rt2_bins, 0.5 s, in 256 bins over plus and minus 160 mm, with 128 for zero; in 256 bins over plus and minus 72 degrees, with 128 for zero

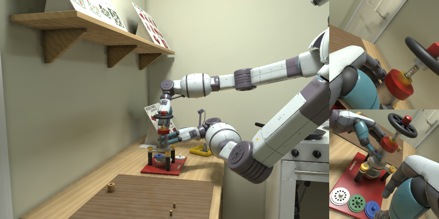R 836 -313 168, 0 0 -100, -5 100 0, 15, tips 22 33 153, 23 83 155, 9 54 93. L 767 -131 149, 94 -5 -34, -5 -100 0, 47, tips 22 -22 153, 34 -90 155, 9 -90 155. Base. Camera 282 1089 457, 37 -92 -12, -93 -37 -1

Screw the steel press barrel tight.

0 128 128 128 128 128 128 223 128 128 128 128 128 128 128 128 128 128 129 128 128 129 100 196 130 99 121 127 143 124 128 140 123 128 128 128
